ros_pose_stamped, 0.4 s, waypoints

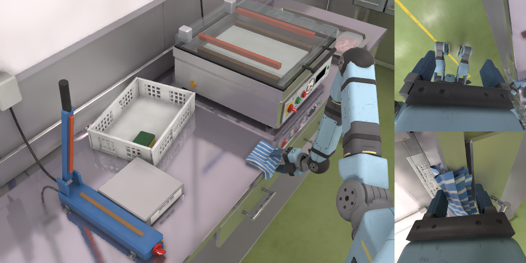R 117 -742 844, 62 -62 -47, -33 33 -88, 59. L 575 -14 1131, 0 0 -100, 0 -100 0, 94. Camera 609 420 2071, -11 -74 -66, -99 15 1
right_pose: {position: {x: 0.1172, y: -0.7416, z: 0.8435}, orientation: {x: -0.328, y: 0.792, z: -0.475, w: 0.197}}
right_gripper: {position: 0.0587}
left_pose: {position: {x: 0.5753, y: -0.0141, z: 1.1306}, orientation: {x: -1.000, y: 0.000, z: 0.000, w: 0.000}}
left_gripper: {position: 0.0940}

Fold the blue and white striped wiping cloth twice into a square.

right_pose: {position: {x: 0.1139, y: -0.7388, z: 0.8359}, orientation: {x: -0.328, y: 0.793, z: -0.475, w: 0.197}}
right_gripper: {position: 0.0657}
left_pose: {position: {x: 0.5753, y: -0.0141, z: 1.1308}, orientation: {x: -1.000, y: 0.000, z: 0.000, w: 0.000}}
